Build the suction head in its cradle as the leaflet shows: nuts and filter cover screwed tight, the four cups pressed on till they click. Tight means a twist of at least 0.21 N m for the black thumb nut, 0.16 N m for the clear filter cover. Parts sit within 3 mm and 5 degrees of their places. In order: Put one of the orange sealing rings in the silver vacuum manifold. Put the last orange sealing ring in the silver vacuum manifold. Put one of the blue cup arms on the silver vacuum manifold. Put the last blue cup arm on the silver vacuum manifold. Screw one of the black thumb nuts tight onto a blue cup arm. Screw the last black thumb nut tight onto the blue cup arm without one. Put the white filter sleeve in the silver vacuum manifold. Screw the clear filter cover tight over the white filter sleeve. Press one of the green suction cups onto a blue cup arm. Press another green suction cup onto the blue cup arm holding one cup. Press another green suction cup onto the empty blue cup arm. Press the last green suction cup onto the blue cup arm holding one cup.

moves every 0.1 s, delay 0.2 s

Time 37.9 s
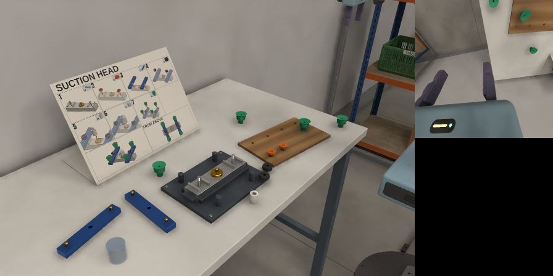C532 R611584562500600500431500427072e672526508

hold
B500502500
B500509500
B500518500
B500527501
B500535501
B500542501
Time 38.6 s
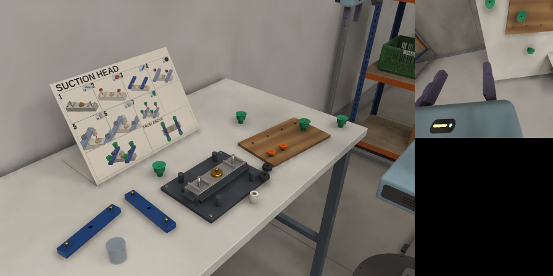C532 R606584557500600500431500427072e667526503

B500549500
B500554501
B500559501
B501563501
B501565501
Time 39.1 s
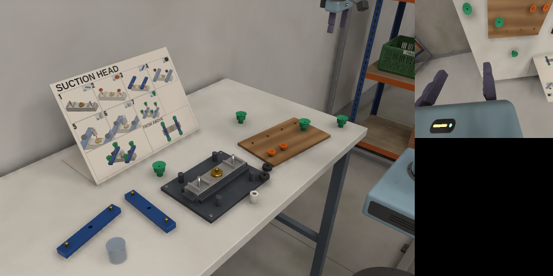C532 R587584537500600500431500427072e648526483

B500568501
B500566501
B501566501
B501564501
B500561501
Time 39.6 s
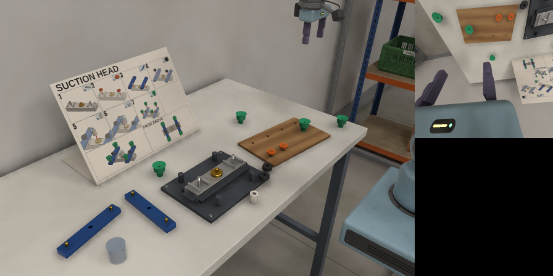C532 R561584510500600500432500427072e623526457

B500556501
B501550501
B501543501
B500537501
B500529500
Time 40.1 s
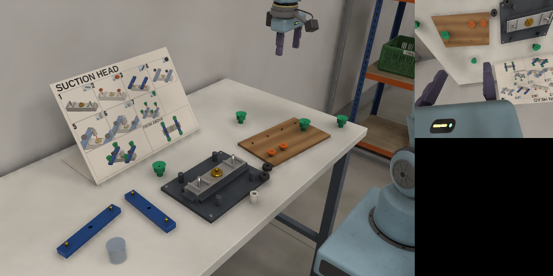C532 R541585489500600500432500427072e602526436

B501520500
B500511500
hold
hold
hold
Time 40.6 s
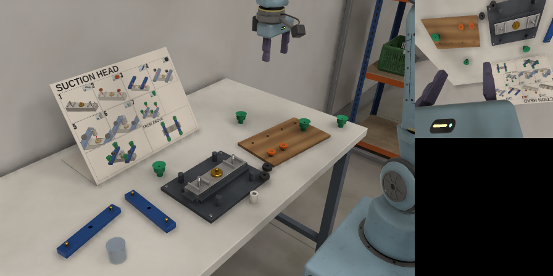C532 R534584481500600500432500427072e596526428

hold
hold
hold
hold
R503508502500505500468
R506518505500511500500
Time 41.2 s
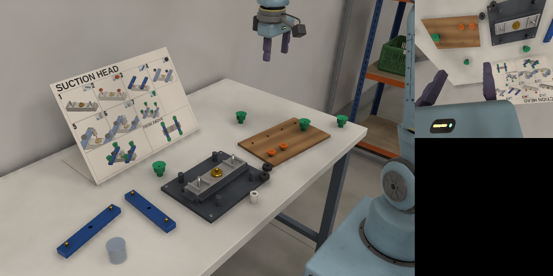C532 R534584482500600500432500427072e596526429

R509530508500518500500
R511539511500523500500
R513546515500527500500
R514550517500529500500
R514550516500529500500
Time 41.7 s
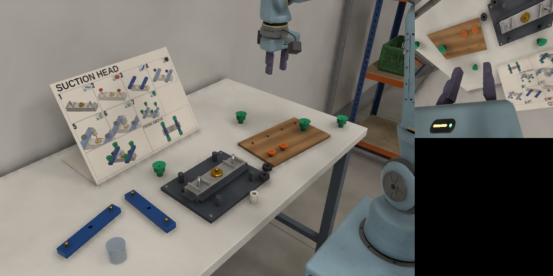C532 R539599486500600500413500451040e595527432

R513549516500530500500
R514549517500530500500
R514547517501530500500
R513547516501532500500
R512546515500532500500
